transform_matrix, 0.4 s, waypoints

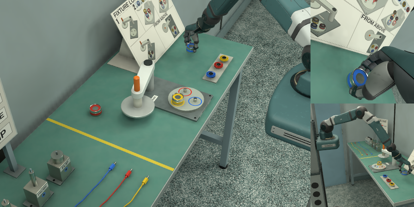R 639 -347 921, 0 0 -100, 84 -54 0, 40, tips 15 19 124, 21 74 126, 4 73 125. Base. Camera -50 1098 1989, 39 -64 -66, -86 -52 -1
matrix: 0.536 0.844 0.001 0.639 0.844 -0.536 0.003 -0.347 0.003 -0.001 -1.000 0.921; gripper: 0.040; thumb: 0.015 0.019 0.124; index: 0.021 0.074 0.126; middle: 0.004 0.073 0.125
base: 0.000 0.000 0.000

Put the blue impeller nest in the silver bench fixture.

matrix: 0.419 0.908 -0.002 0.562 0.908 -0.419 -0.002 -0.216 -0.002 -0.001 -1.000 0.946; gripper: 0.025; thumb: 0.016 0.037 0.120; index: 0.020 0.061 0.123; middle: 0.004 0.066 0.124
